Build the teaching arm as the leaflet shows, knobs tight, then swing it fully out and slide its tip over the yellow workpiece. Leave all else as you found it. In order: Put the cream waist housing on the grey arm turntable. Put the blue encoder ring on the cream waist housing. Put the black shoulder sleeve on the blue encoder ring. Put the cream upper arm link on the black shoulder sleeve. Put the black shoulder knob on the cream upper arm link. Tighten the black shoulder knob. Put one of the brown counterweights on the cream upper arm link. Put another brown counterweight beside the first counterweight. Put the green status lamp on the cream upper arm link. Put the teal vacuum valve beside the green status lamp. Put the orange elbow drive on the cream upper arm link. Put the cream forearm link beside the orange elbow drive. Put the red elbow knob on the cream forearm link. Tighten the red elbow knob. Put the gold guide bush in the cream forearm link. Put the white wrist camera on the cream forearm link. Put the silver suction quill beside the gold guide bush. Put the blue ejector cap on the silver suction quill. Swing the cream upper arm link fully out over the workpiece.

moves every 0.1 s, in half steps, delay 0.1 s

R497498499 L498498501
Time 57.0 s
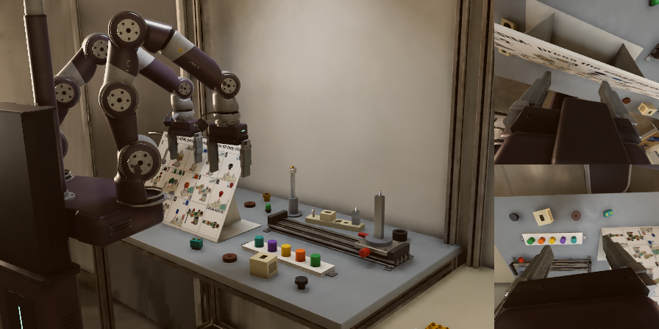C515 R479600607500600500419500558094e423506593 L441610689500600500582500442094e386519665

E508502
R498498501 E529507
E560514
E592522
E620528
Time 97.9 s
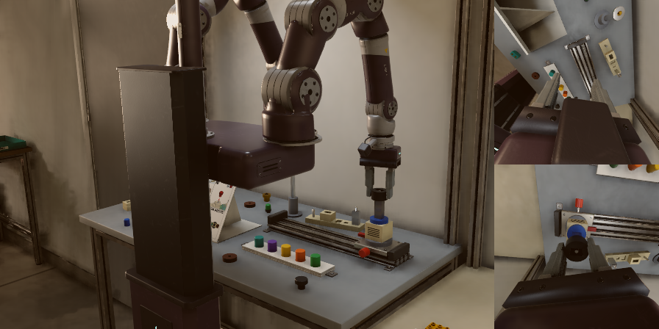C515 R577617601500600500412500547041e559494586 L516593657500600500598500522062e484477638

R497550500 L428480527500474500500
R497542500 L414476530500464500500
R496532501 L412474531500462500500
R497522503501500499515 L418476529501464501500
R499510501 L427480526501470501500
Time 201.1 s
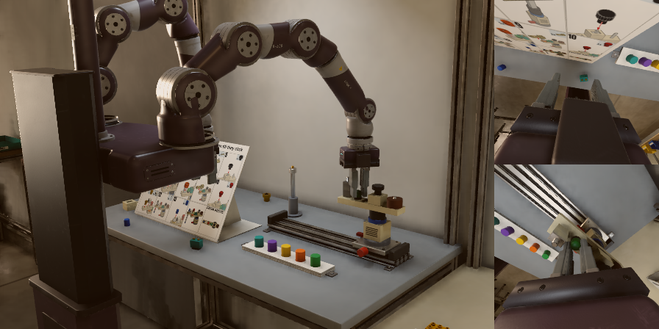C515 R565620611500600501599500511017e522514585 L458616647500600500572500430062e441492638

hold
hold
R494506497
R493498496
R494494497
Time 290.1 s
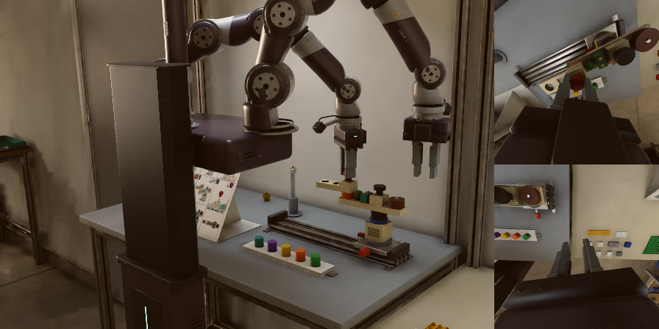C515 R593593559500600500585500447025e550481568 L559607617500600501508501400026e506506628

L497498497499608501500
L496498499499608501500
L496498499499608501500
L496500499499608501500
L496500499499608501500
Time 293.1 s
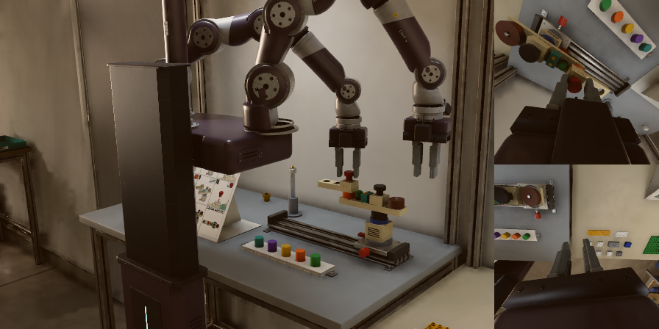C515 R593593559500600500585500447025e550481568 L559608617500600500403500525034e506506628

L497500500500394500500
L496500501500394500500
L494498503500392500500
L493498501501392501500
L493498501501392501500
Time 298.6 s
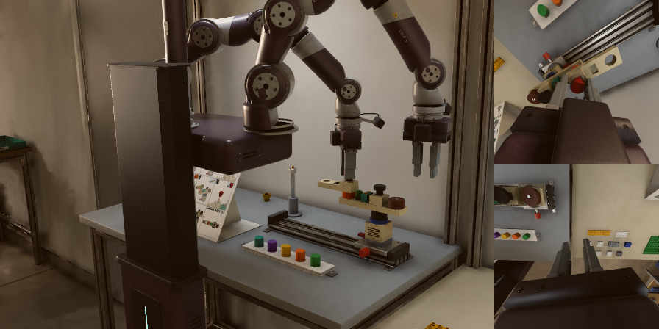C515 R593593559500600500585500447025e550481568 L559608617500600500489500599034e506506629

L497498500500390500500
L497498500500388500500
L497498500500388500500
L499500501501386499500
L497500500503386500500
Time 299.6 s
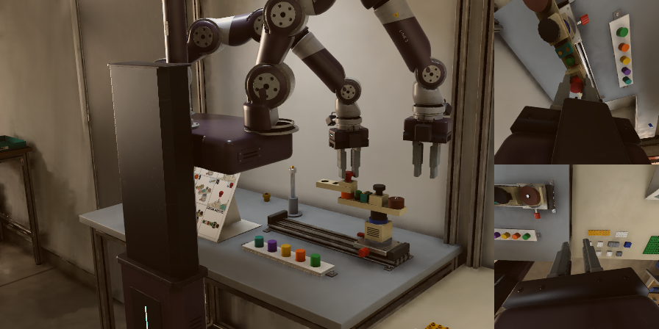C515 R593593559500600500585500447025e550481568 L559608617501600500402501479026e506506628

L496498501499548501500
L496498501500592500500
L494498500500610500500
L494496500500612500500
L496496499500614500500
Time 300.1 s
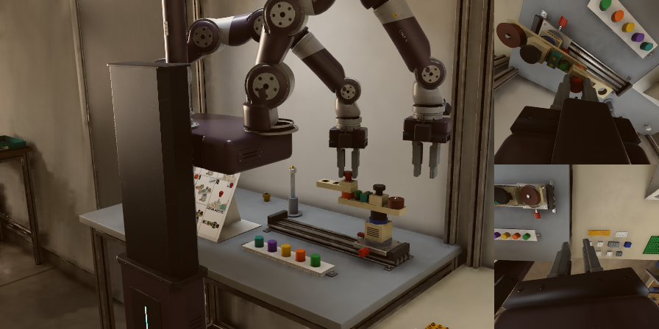C515 R593593559500600500585500447025e550481568 L559608617500600500411501546026e506506629

L496498499500614500500
L499498499499612501500
L496498499499604501500
L497498497500566500500
L497498497
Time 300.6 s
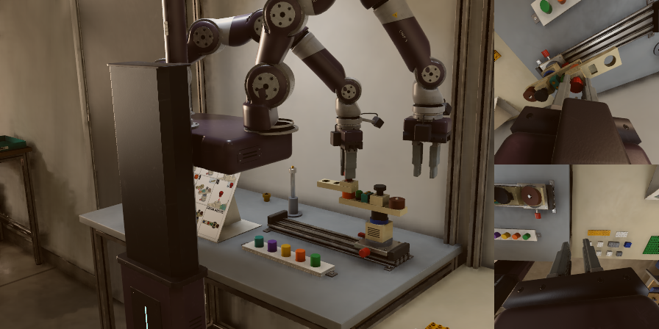C515 R593593559500600500585500447025e550481568 L559608617500600500492500600026e506507629

hold
hold
L497498497500500500515
L497498497500500500508
hold
hold
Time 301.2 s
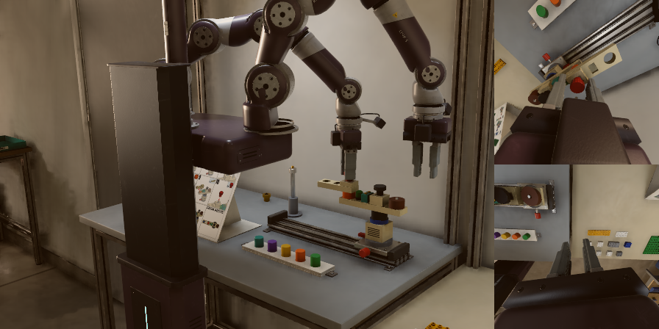C515 R593593559500600500585500447025e550481568 L559608617499600500497500600039e506507628

L497498503500472500500
L497498503500426500500
L497498500500398500500
L497498500500388500500
L497498500501388499500
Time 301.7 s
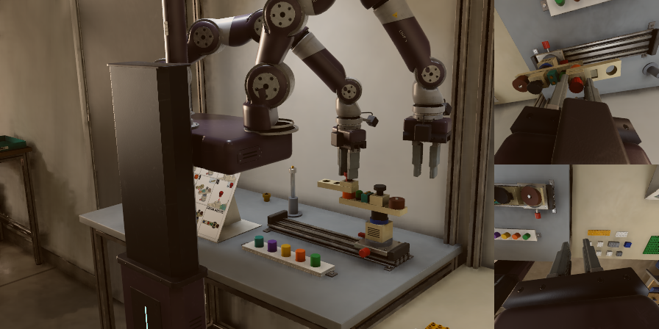C515 R593593559500600500585500447025e550481568 L559608617499600500451500587034e506507629

L496498499501388499500
L496498499500386500500
L496498501500386500500
L497498503500414500466
L496498501500460500500
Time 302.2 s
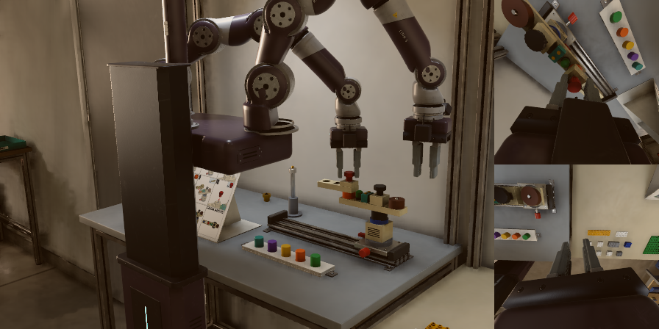C515 R593593559500600500585500447025e550481568 L559608617500600500400500497034e506506628

hold
hold
L496498501500528500500
L494498500500574500500
L494498500500604500500
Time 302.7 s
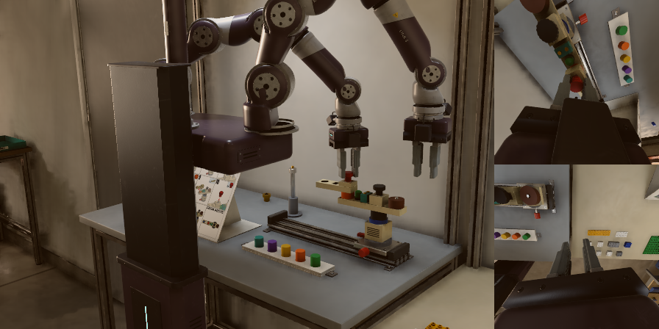C515 R593593559500600500585500447025e550481568 L559608617501600500401500487026e506506629

L494498500500612500500
L497498500500614500500
L497498500499614501500
L499500499499612501500
L499500499500612500500
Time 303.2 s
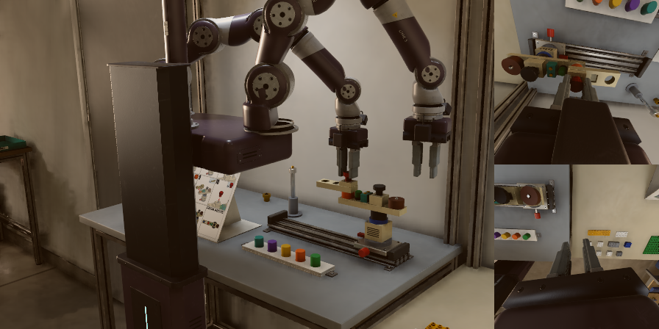C515 R593593559500600500585500447025e550481568 L559608617500600500440500580026e506506629

L497500500500588500500
L496500499500540500500
L497500497500510500500
hold
hold
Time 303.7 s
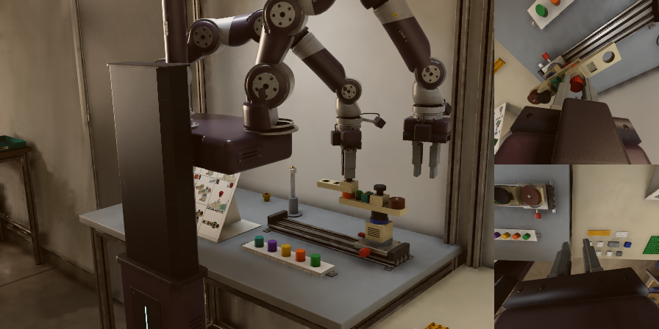C515 R593593559500600500585500447025e550481568 L559608617500600500497500600026e506507629

L497500497500498500514
L497500497500498500508
hold
hold
L496496501500474500500
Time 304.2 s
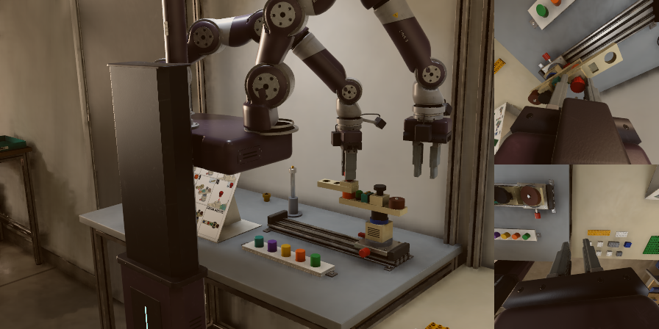C515 R593593558500600500585500447025e550481568 L559608617500600500496500600034e506507628

L496498501500428500500
L496498501500396500500
L497500500500388500500
L497498500500388500500
L497498500500386500500
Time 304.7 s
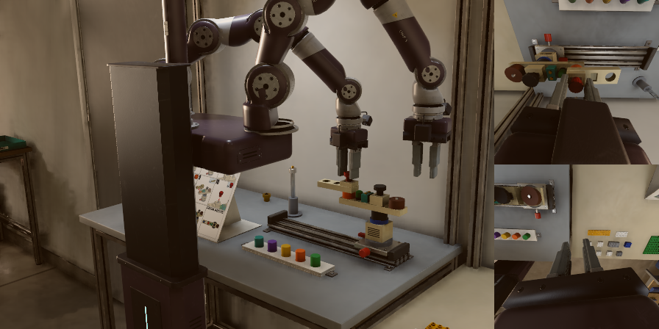C515 R593593559500600500585500447025e550481568 L559608617500600500433500575034e506507629

L497498500501386499500
L496498501501388499500
L496498501500414500466
L497498500500458500500
hold
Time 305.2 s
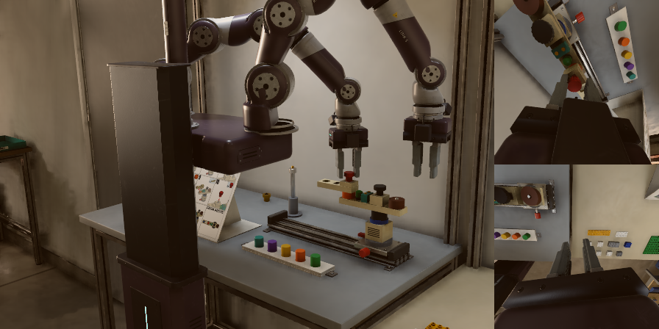C515 R593593559500600500585500447025e550481568 L559608617501600500401501483026e506506629

hold
L496498501500528500500
L494498500500574500500
L494498500500604500500
L494498500500612500500
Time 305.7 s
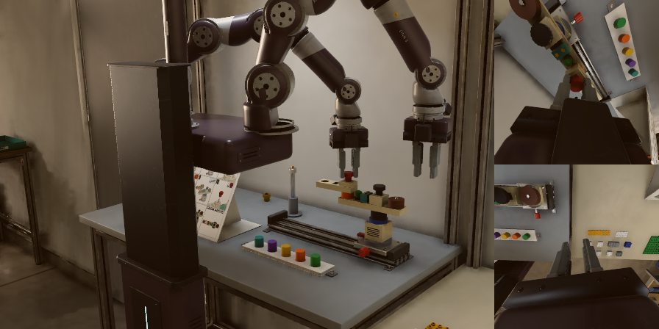C515 R593593559500600500585500447025e550481568 L559608617500600500400500504026e506506629

L496496499499614501500
L494496497499616501500
L494498497500618500500
L494498497500618500500
L499498499500590500500
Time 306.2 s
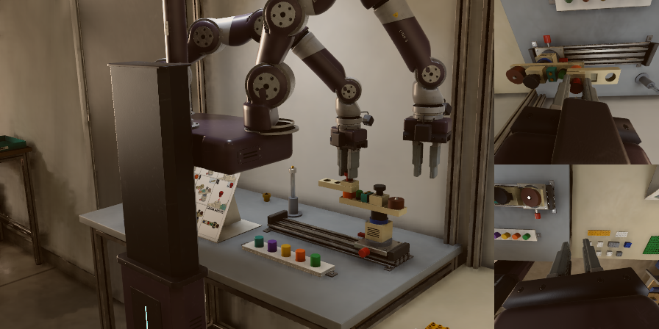C515 R593593559500600500585500447025e550481568 L559608617500600500456500590027e506506629

L503498497499544499500
hold
L503498494499504499500
hold
hold
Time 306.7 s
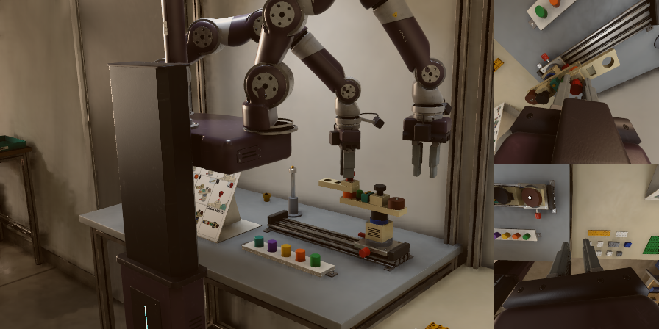C515 R593593559500600500585500447025e550481568 L558608618499600500495500600026e506507629

L503498494499502499515
L501498493499502499509
hold
hold
L490484507499498499500
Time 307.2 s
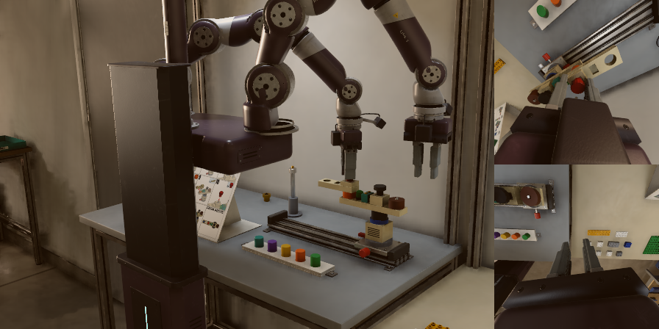C515 R593593558500600500585500447025e550481568 L559608617499600500496500600035e506507628

L480460514499492499500
Re501504499 L460460531500482500500e480446517
L437486556500474500500
L424510571500466500504
L422522574501460501500
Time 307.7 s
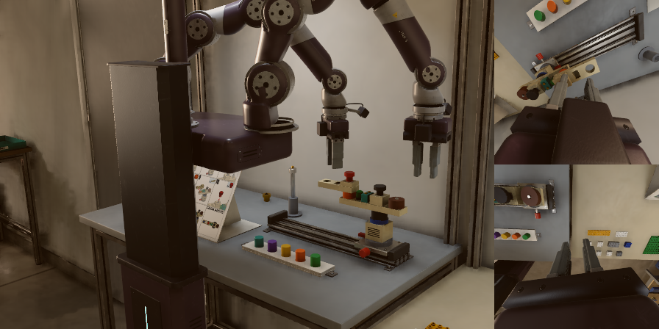C515 R593593559500600500585500447025e550481568 L549603626500600499480501598035e501496633

L424526574501454501503
L422530574501452501500
L419530574501448501503
L420530576501446501500
L424530577501444501503
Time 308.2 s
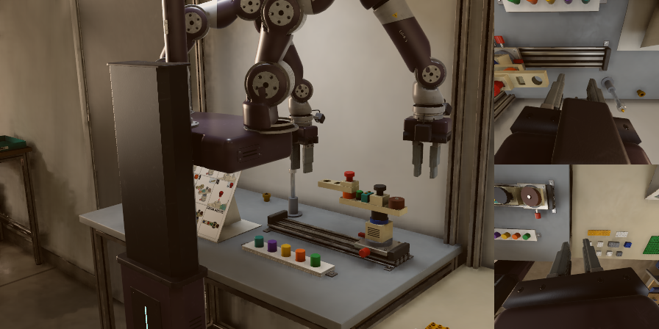C515 R593593559500600500585500447025e550481568 L528611647500600499439501579045e496492644

L429528581501442501500
L440530587501440501503
L450532591503440500500
L461532597503440500500
L471530602501440501500
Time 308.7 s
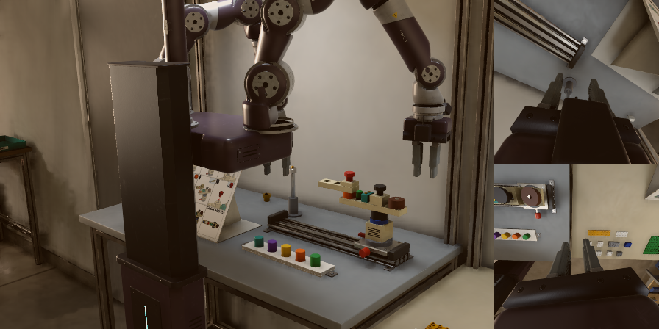C515 R593593559500600500585500447025e550481568 L512619670500600499406501535051e492495661

L479530604501442501500
L485532605503442500500
L488532605503444500505
L489532606503446500500
L488532607504450501500
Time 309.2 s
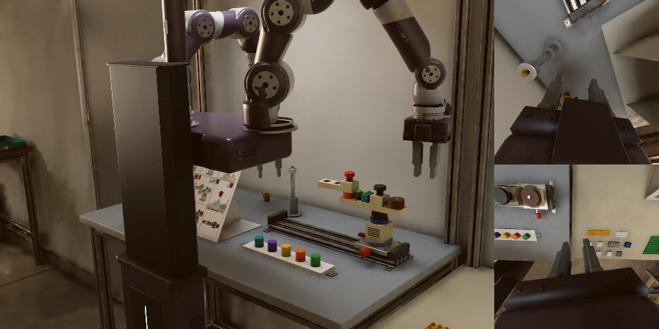C515 R593593559500600500585500447025e550481568 L508628698500600499402500481056e489504682

L488532610504454501497
L488534605503458500500
L489538595503462500500
L492542578503470500500
L495544561503478500500
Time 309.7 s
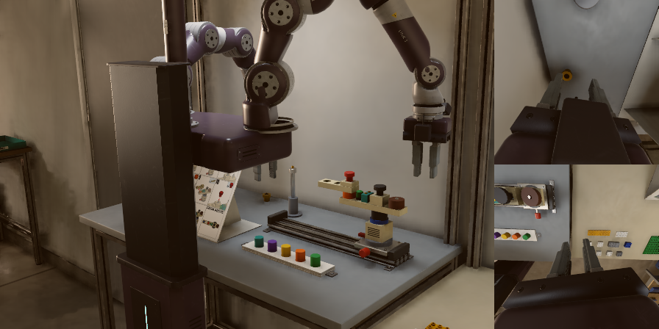C515 R593593559500600500585500447025e550481568 L505639726499600499417499444053e484519698

L497542540503484500500
L498540518
L500530506501496499500
hold
L500500500
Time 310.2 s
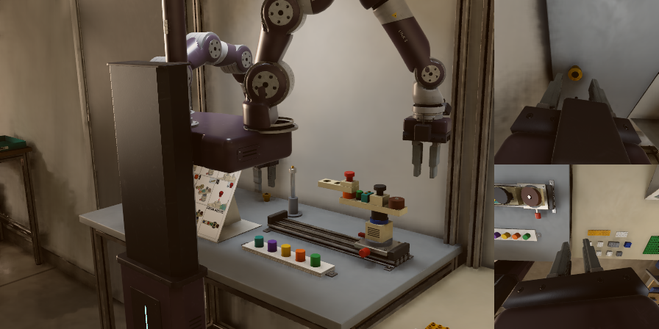C515 R593593559500600500585500447025e550481568 L505649733499600499423499436053e483532704

hold
hold
hold
R497498500 L503512497500500500496
L507526496
L506528497
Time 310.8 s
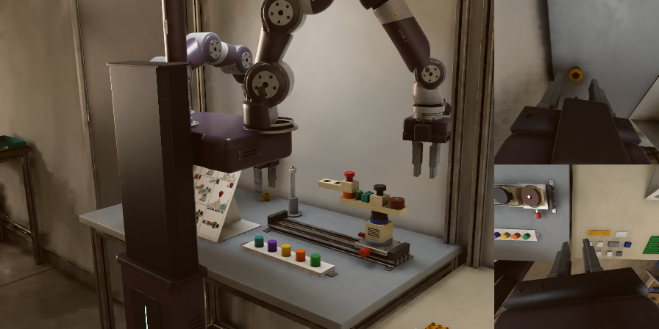C515 R593593559500600500585500447025e550481568 L505650733500600500423500436049e483533703

L500522500
L496514499
L496506499501498499500
L497500497
hold
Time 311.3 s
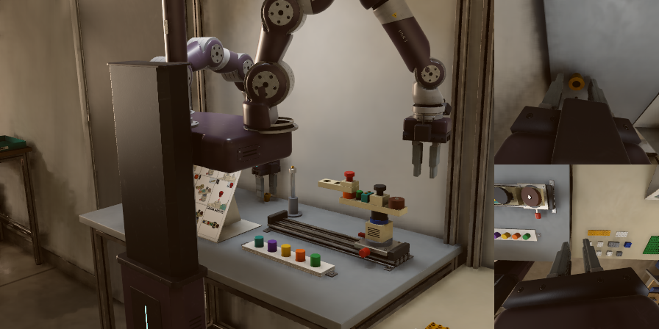C515 R593593559500600500585500447025e550481568 L506655732500600500424500435049e484539703

hold
L499498501500500500460
L499498501500500500460
L497500500500500500466
hold
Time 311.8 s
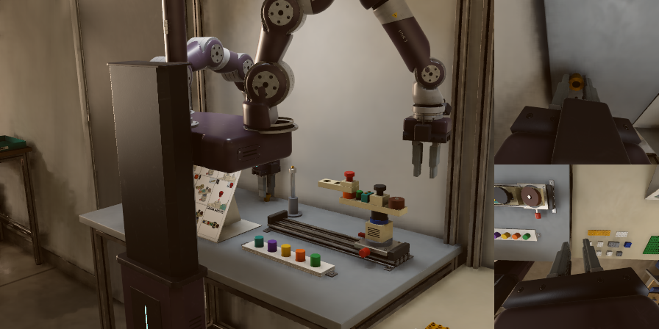C515 R593593559500600500585500447025e550481568 L506655732500600500424500435029e484538703

hold
L497498497
L497494497
L497478500
L497462503
L497462500
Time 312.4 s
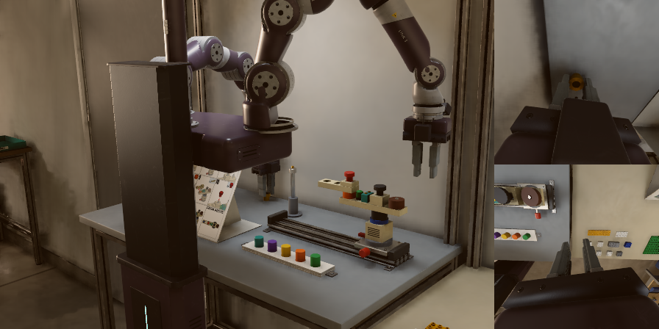C515 R593593559500600500585500447025e550481568 L506653732500600500424500435029e484536703

L499468499
L499482499
hold
hold
hold
